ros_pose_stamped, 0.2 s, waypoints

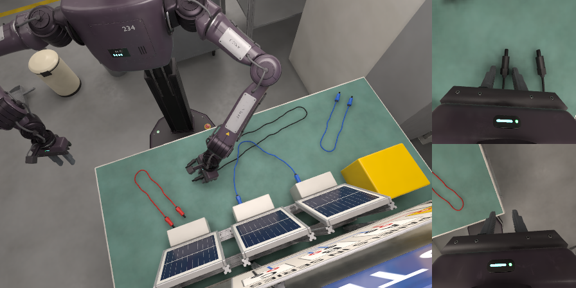R 411 -329 203, 25 -1 -97, -1 -100 1, 36. L 472 175 15, 11 -32 -94, -95 -32 0, 36. Base. Camera 772 270 1092, -38 -2 -92, 9 99 -6
right_pose: {position: {x: 0.4108, y: -0.3286, z: 0.2027}, orientation: {x: 0.992, y: -0.004, z: 0.129, w: 0.004}}
right_gripper: {position: 0.0361}
left_pose: {position: {x: 0.4721, y: 0.1752, z: 0.0154}, orientation: {x: 0.799, y: -0.576, z: 0.139, w: 0.101}}
left_gripper: {position: 0.0360}
base: {forward: 0.0000, left: 0.0000, turn_left: 0.000}

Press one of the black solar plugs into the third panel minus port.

right_pose: {position: {x: 0.4108, y: -0.3287, z: 0.2027}, orientation: {x: 0.992, y: -0.004, z: 0.128, w: 0.004}}
left_pose: {position: {x: 0.4720, y: 0.1754, z: 0.0152}, orientation: {x: 0.799, y: -0.576, z: 0.139, w: 0.101}}
left_gripper: {position: 0.0000}
